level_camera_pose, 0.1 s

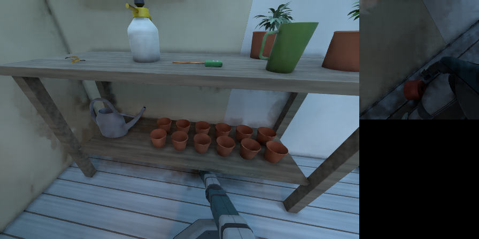R 163 952 812, -57 24 79, 81 0 59, 96, tips 15 -13 123, 21 104 125, 4 107 125. Base. Head 0 34. Camera 976, 0 57 82, 100 0 0
R541738453443524579581500559096t500500500i500500500m500500500 B500500500 E500500

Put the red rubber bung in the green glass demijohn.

Ri500502500 B506500500 E501500
